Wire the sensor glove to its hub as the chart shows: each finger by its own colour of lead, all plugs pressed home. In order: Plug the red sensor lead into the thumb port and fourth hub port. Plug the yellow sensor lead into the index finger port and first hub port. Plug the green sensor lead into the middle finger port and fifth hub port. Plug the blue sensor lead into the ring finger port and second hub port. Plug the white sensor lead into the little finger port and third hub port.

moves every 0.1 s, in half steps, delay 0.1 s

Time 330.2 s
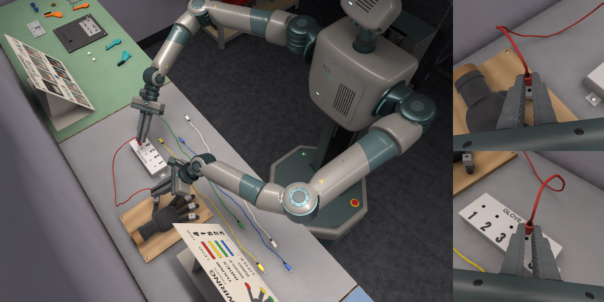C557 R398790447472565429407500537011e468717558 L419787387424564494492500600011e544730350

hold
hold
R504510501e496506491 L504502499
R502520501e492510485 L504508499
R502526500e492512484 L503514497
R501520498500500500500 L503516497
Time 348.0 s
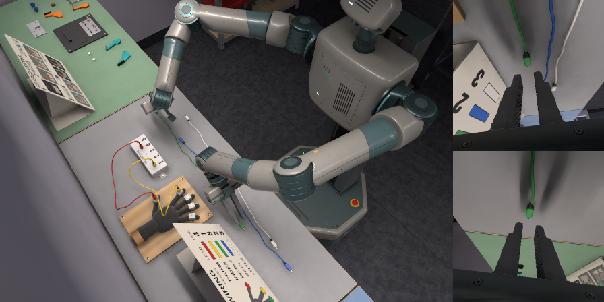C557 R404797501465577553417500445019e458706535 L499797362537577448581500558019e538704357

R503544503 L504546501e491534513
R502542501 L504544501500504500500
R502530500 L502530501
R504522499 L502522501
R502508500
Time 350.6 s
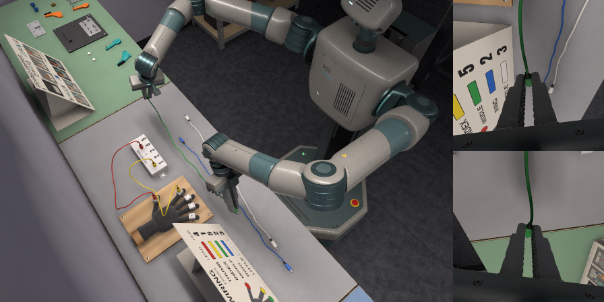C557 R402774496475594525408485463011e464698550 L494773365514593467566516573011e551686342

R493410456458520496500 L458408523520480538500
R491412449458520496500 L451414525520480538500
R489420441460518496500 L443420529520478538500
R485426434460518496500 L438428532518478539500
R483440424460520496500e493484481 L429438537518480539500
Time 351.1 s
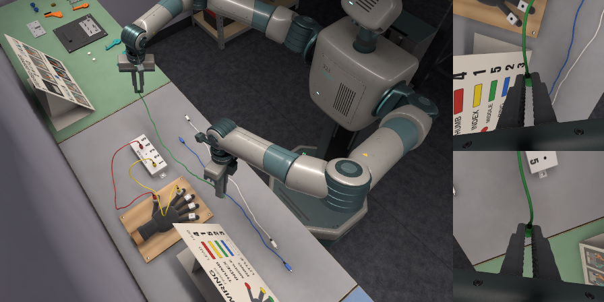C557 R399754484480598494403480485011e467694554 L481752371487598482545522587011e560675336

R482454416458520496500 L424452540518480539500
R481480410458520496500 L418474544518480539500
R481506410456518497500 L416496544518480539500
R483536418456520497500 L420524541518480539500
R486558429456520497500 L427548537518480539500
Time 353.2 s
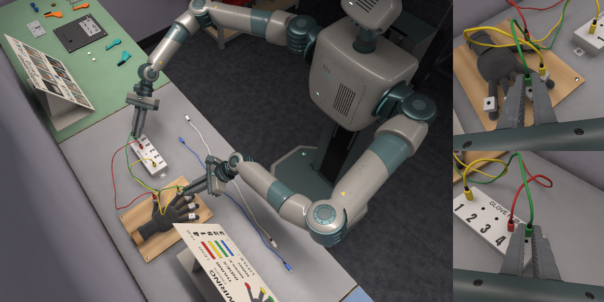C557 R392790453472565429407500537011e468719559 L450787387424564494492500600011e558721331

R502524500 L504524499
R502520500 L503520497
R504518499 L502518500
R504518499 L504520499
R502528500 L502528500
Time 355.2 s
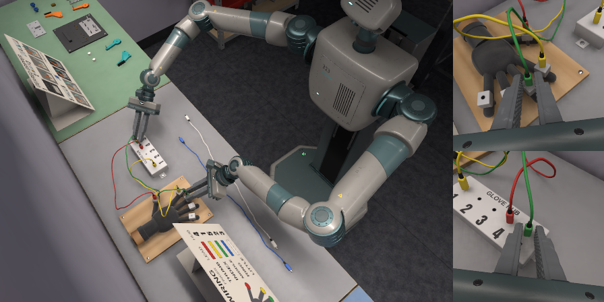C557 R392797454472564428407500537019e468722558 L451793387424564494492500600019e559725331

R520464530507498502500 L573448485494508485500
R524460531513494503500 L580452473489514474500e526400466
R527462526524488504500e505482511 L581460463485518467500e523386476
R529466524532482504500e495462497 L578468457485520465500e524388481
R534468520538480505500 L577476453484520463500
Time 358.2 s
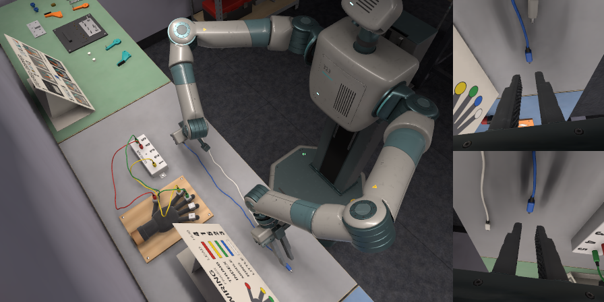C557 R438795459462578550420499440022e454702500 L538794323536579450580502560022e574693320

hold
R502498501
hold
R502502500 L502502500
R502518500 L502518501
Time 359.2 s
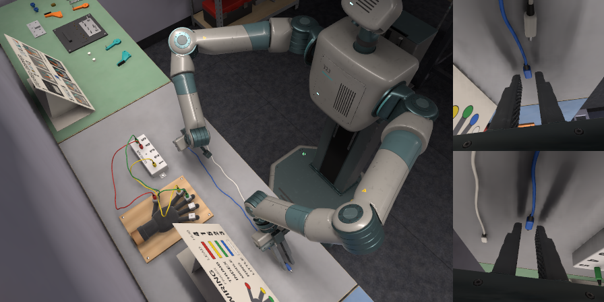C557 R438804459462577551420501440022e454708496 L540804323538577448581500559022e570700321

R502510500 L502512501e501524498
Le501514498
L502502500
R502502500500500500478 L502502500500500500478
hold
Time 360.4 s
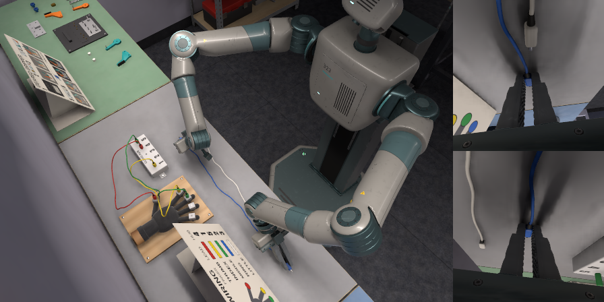C557 R438807459461576552420500440011e454710495 L540806323538577448581500559011e571703320

R500408500472514497500 L483382515513486528500
R498406499464518495500 L472380522515482533500
R493408496461520493500 L462384528517480533500
R489410490461520493500e511456584 L451390533517480533500
R486410487461520493500e514460579 L442396538517480535500
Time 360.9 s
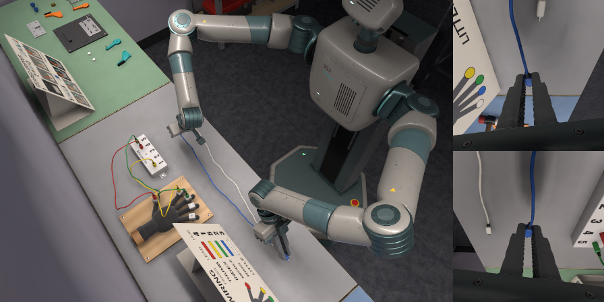C557 R437786458469588536414490450011e455696516 L533779328524589461572511569011e586685315

R486410485460520496500e516466572 L436402541515480535500
R483408484460520496500 L431408547515480535500e512460507
R480412480460520496500 L425416552517482535500e502466510
R478414477459520494500 L417424556518482537500e495474512
R472418472461520493500 L414434557518482537500e488484511
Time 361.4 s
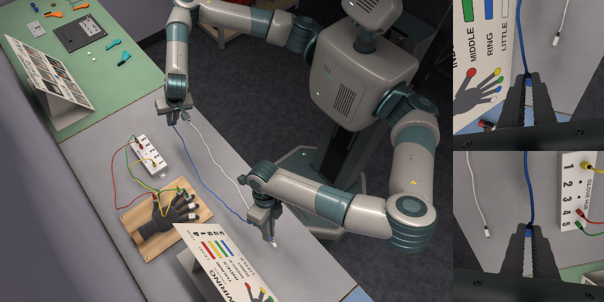C557 R433766454476597511407481469011e459690532 L517758338504597474556519580011e589676316

R469420469462520495500 L410444558518482537500e481490513
R461426462460520496500 L406450561518482537500
R458434457460520496500 L403460564516482537500
R450454451460520496500 L401470567516480537500
R444474444460518496500 L400482567516480537500
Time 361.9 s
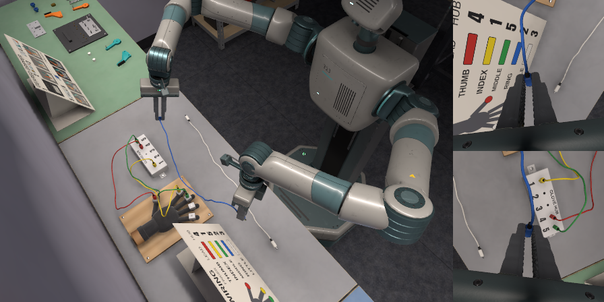C557 R425751447481597488403479488011e461689538 L498748349482597485540521589011e585674319

R444508444460518496500 L400494567518482537500
R450536449460520496500 L400508567518482537500e453528518
R460560459458520496500 L401524567518482537500
R469572469458520498500 L405540566516482537500
R480582478458520498500 L414560559516482539500
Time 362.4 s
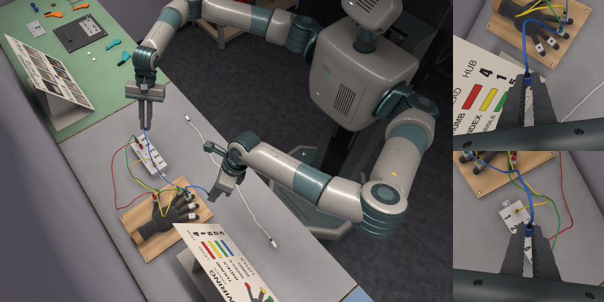C557 R413754436481590462402483509011e460696540 L475747364459591492520518596011e574678323

R487586483460520496500 L423576553516482539500
R490590486460520496500e512560538 L437592543518482539500
R493590489460520496500e515558533 L449604536518482537500e479580499
R498590492460518496500e514558530 L464612528516482537500e483638496
R503586495462518495500e509540518 L477614522515484535500e497660497
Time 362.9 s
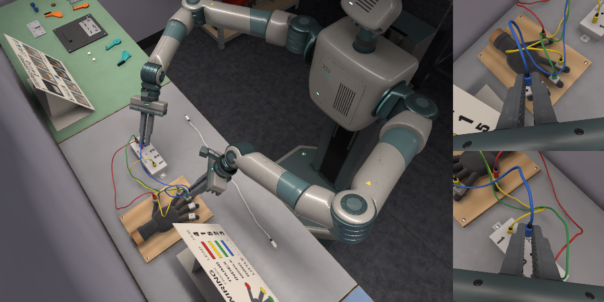C557 R409773432476576439404492528011e463710548 L458765375436577495502508600011e565696325

R504578499472512497500e509550510 L491608513511486526500e503658497
R506562499 L497586503506492517500
R506538500 L502554500502496508500
L502524500501498504500
R504502499
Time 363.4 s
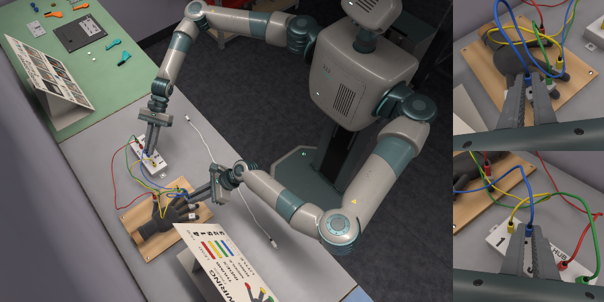C557 R408789431472564429407500537011e465719551 L454786378424565494492500600011e565722325

hold
hold
R502510501 L504512499
R502520501 L506522499
R502524501 L506526499
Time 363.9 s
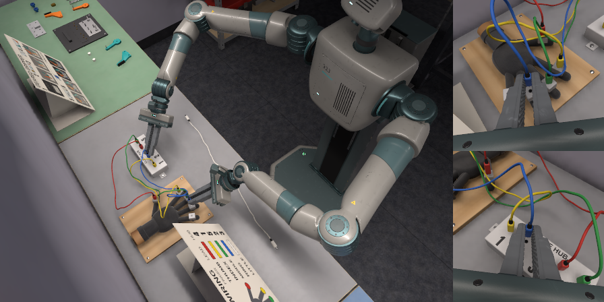C557 R408790431472564429407500537011e465719551 L454787378424564494492500600011e566724325

R504522499 L504522499
R504520499 L502520500
R504520499 L502520501
R502526500 L504526501e499516504
R502534500 L504534501e496516507
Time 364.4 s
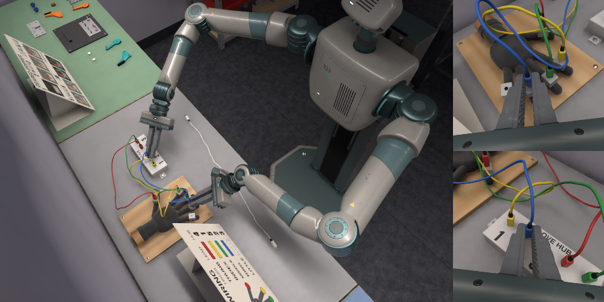C557 R408795431472564428407500537011e465722550 L454792378423563494492500600011e566729326

R502532500 L502532501
L502528500
R502512500 L502512500
R502504500 L504504499
R502502500 L504502499
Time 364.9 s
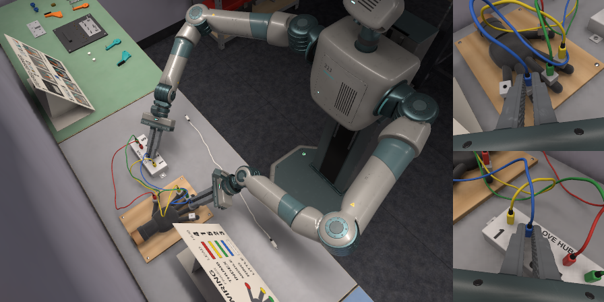C557 R408797431471562427407500537011e464723550 L454794378422562493492500600011e566730326

hold
hold
R504502499502500501510 L504500501500500498510
R504502499502500500508 L504500501500500498508
hold
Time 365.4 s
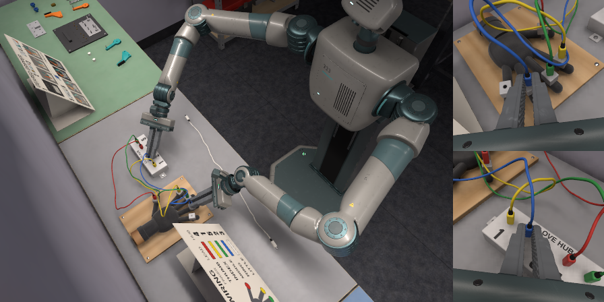C557 R408797431472564428407500536015e464722550 L454794378423564494492500600018e566729326

hold
R505492505 L508494498
R512478522 L529478499500502498500
R518462539502500501500 L551460497499504494500
R525454547513494503500 L566450493492510484500e520424472
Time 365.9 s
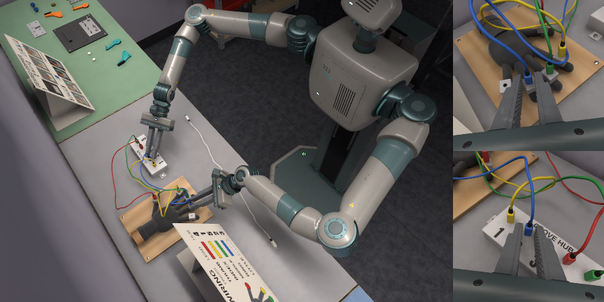C557 R409796432472564429407500537019e465722551 L456793378424564494492500600019e567728325

R527456549526488504500 L569454488485516475500e510400481
R528462546536484503500 L568462483481520466500
R528468546542482502500 L567470479482522461500
R529472548544482501500 L568474474482522461500
R529472550542480502500 L567476472482522461500
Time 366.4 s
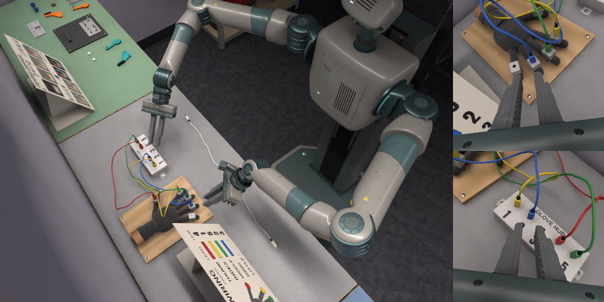C557 R414788443476576440404492528019e467714557 L470784375436577495505511599019e570708321

R531474550542482504500 L569480470480522462500
R532478552542482504500 L569484470480522462500e501424512
R534482551544482503500e488470478 L568488468480522462500e499454511
R534484551544482503500 L568490466480522462500e498444515
R534484551544482503500 L569492464482522461500
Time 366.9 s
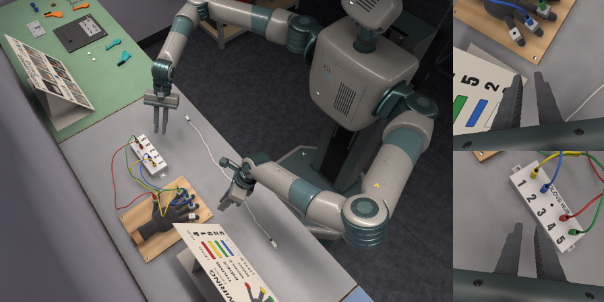C557 R420783454481591464402483510019e467708556 L484780369459591491526521594019e572691321

R534488551544482501500 L569494464480522462500
R534492553544482501500 L567498464480522462500
R534494553544482501500 L567500464480522462500
R536498551542480504500 L567502462480522462500
R536500551542480504500 L567504462480522462500
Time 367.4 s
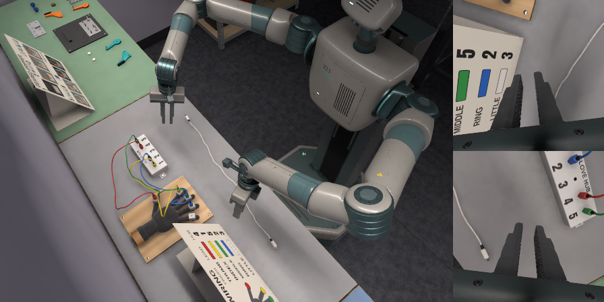C557 R427781466482598492402481491019e465703552 L499779361484597482548524584019e572682324

R536504551542482504500 L565508463480522462500
R536506551544482503500e484486461 L565512463480520464500
R536512551544482503500e483490457 L563516463480520464500e474496521
R535516549544482503500e482492455 L563518463480522464500
R533522547542482504500 L561522464480522462500
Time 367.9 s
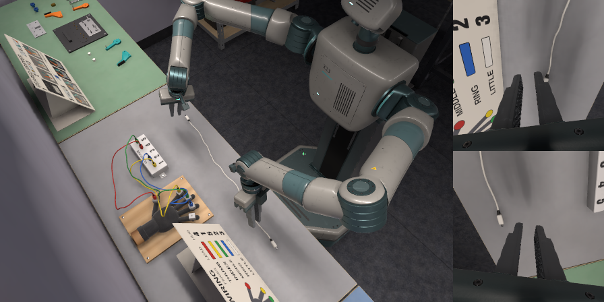C557 R435783479477594524406485469019e462700544 L514782352509594467569518570019e567680328

R532530545542482502500 L559528464480522462500
R529538540542482502500 L556538467480522464500
R525544533542484502500 L550546471481522466500
R518550522536486503500 L539554476482518470500e457570519
R514550515528488503500 L527556483485514475500e464578513
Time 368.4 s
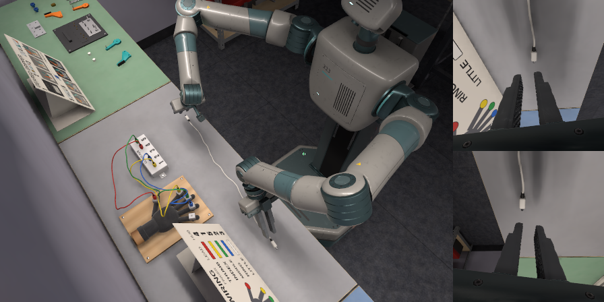C557 R441790487471584546411495454019e458703535 L525789345526584452582507556019e561684332

R508536508517492502500 L516542492492508484500e475564508
hold
L504502501498502499500
hold
L504500499
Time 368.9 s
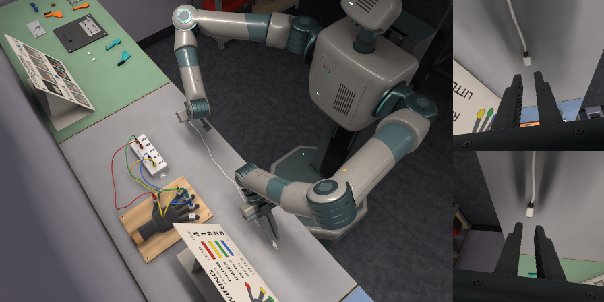C557 R442797489467576555414500449019e456707527 L529797343533577445586500550019e556694334

R501502498 L501504498
R504518499500498500500 L504520499
R504536499500496500500 L504538501500502500500
R504544501500494500500 L504546501
R502542500 L502542501
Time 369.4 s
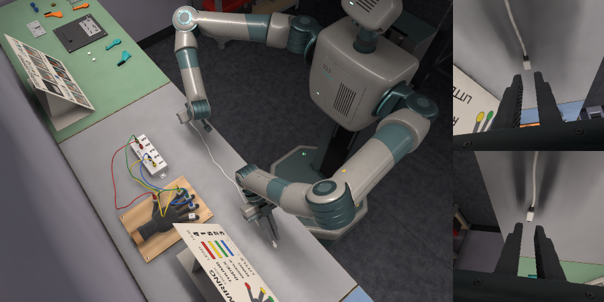C557 R442801489467577555415500448019e456710526 L529801343532576444587500550019e555698334

R502532501 L502532501
R502522501 L502522501
hold
R504502499498498500500 L502504500
hold
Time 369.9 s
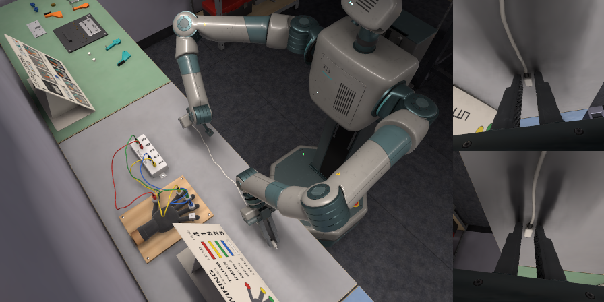C557 R442807490466576555415500447019e456712526 L529807344532576444587500549019e554702335

R502502500500498500481 L502502500502500501481
R501502498500500500500
hold
hold
hold
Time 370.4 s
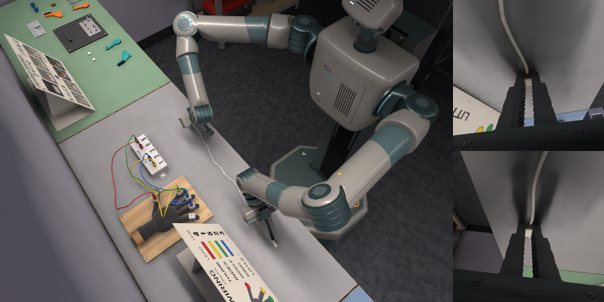C557 R442807490465576554416500446011e456712525 L529807344532577444587500549011e554702335

hold
R500470498496502499500 L500468498501498504500
R499438496492504500500 L498434499504496507500
R499406494482510501500 L492400502509490518500
R498396492471514499500e520442571 L491392506515484527500
R493396487465518499500 L482390509517480533500e567418462
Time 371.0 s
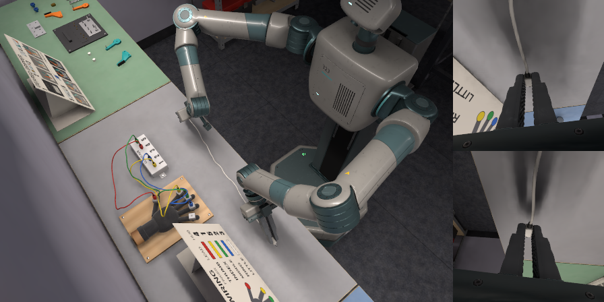C557 R442794488468582548413495450011e458705534 L527793344527582450584506554011e561690330

R487398483461520500500 L473394509519478532500
R483402475461522500500 L464398511519478532500
R480404472461522500500 L456400513519478534500
R477406467463520499500 L451404517519478534500
R474408461463520499500 L445408518519480534500
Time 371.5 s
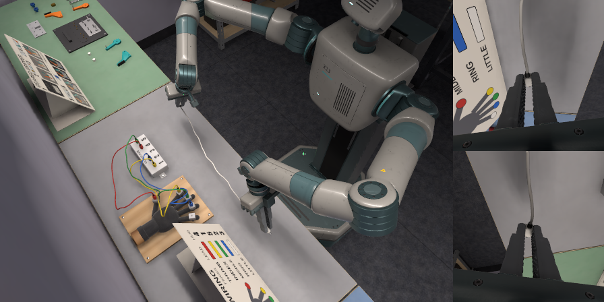C557 R438775484474593528407484466011e463698548 L520772347513592464572517567011e573678324

R468412457461520500500 L439414520519480534500e533468492
R465416451461520500500 L432420524517480535500
R459424446461520500500 L426426525517478535500
R456430441461520500500e502486500 L420434527518478537500
R452440434459520500500e500484494 L414444528520480536500
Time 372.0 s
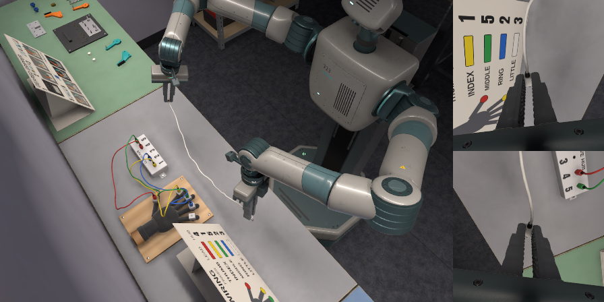C557 R429755472478598500403478489011e467694554 L503753352490597479553523582011e581670322

R449450429459520500500e495494487 L410452529520480536500
R446464425459520500500e492502485 L405464533520480536500
R443480424461520500500 L401476534518480537500
R443502424461520500500 L402496536518480537500
R446522425459520502500 L402510536520480536500
